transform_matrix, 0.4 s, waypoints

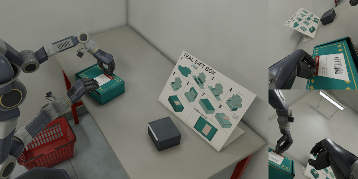R 458 -61 966, 90 0 -43, 43 0 90, 16, tips 15 32 124, 21 62 125, 4 62 125, -12 63 121, -27 65 109. L 623 72 890, 6 -5 -100, -55 83 -8, 2, tips 12 -39 123, 21 -56 126, 4 -57 125, -12 -56 122, -28 -59 109. Base. Camera 21 -927 1774, 47 59 -66, 78 -63 0
right matrix: 0.003 0.426 0.905 0.458 1.000 -0.002 -0.002 -0.061 0.001 0.905 -0.426 0.966; gripper: 0.016; thumb: 0.015 0.032 0.124; index: 0.021 0.062 0.125; middle: 0.004 0.062 0.125; ring: -0.012 0.063 0.121; little: -0.027 0.065 0.109
left matrix: -0.832 -0.551 0.064 0.623 -0.554 0.831 -0.048 0.072 -0.027 -0.076 -0.997 0.890; gripper: 0.002; thumb: 0.012 -0.039 0.123; index: 0.021 -0.056 0.126; middle: 0.004 -0.057 0.125; ring: -0.012 -0.056 0.122; little: -0.028 -0.059 0.109
base: 0.000 0.000 0.000

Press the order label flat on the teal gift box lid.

right matrix: 0.004 0.431 0.903 0.459 1.000 -0.008 0.000 -0.061 0.007 0.903 -0.431 0.965; gripper: 0.017; index: 0.021 0.063 0.126; middle: 0.003 0.063 0.125
left matrix: -0.832 -0.551 0.061 0.599 -0.554 0.831 -0.050 0.073 -0.023 -0.075 -0.997 0.883; gripper: 0.013; thumb: 0.015 -0.028 0.126; ring: -0.012 -0.057 0.122
